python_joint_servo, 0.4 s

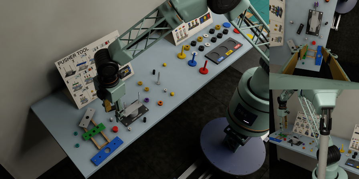R joints 27 40 85 -1 55 -29, 795 -391 173, -2 0 -100, -5 100 0, 70. Torso joints 105. Base. Camera 1187 209 1197, -42 -48 -77, -75 66 0
arm.servo_j([0.468, 0.707, 1.485, -0.015, 0.967, -0.509])
arm.gripper.move(0.070)
torso.move(0.105)
base.move(0.000, 0.000, 0.000)

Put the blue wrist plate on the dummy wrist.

arm.servo_j([0.390, 0.818, 1.331, 0.002, 0.996, -0.448])
